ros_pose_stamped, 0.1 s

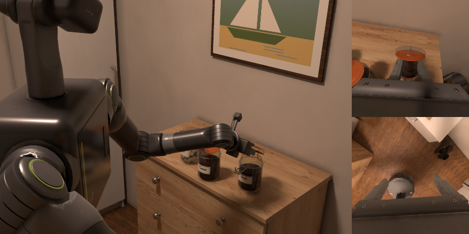R 641 -234 168, 0 0 -100, 0 -100 0, 110. L 545 568 173, 52 63 -57, 77 -64 0, 34. Camera 360 -722 836, -6 92 -38, 100 6 0
right_pose: {position: {x: 0.6408, y: -0.2339, z: 0.1679}, orientation: {x: 1.000, y: 0.000, z: -0.001, w: 0.001}}
right_gripper: {position: 0.1100}
left_pose: {position: {x: 0.5447, y: 0.5678, z: 0.1731}, orientation: {x: -0.801, y: -0.378, z: -0.420, w: 0.197}}
left_gripper: {position: 0.0340}

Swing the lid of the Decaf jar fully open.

right_pose: {position: {x: 0.6410, y: -0.2339, z: 0.1679}, orientation: {x: 1.000, y: 0.000, z: 0.000, w: 0.001}}
left_pose: {position: {x: 0.5576, y: 0.5834, z: 0.1931}, orientation: {x: -0.814, y: -0.384, z: -0.396, w: 0.185}}
